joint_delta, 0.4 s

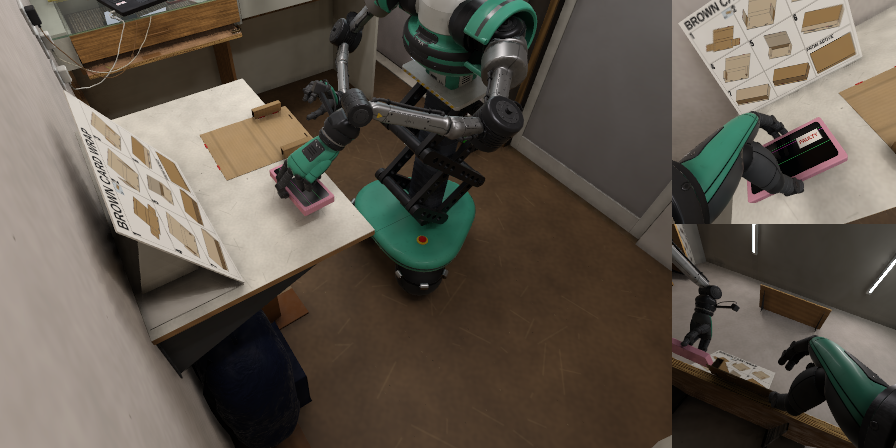R joints 27 40 -64 110 -111 -56 135, 484 -25 960, 91 41 0, 0 0 100, 43, tips 15 18 125, 23 76 125, 6 75 125, -10 40 67, -21 39 60. L joints 81 48 -55 76 66 -70 30, 671 282 1014, 3 -21 -98, -100 -7 -1, 72, tips 15 -1 125, 23 -88 126, 6 -89 125, -10 -41 57, -22 -41 51. Torso joints 230. Base. Camera 952 918 1694, -32 -56 -77, -86 51 -1

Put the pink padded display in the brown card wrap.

R500500500501500500500500t500500500l500500500 L502471467619449466637485t502469499i499517499m499515498r499499499l501501500 B500500500
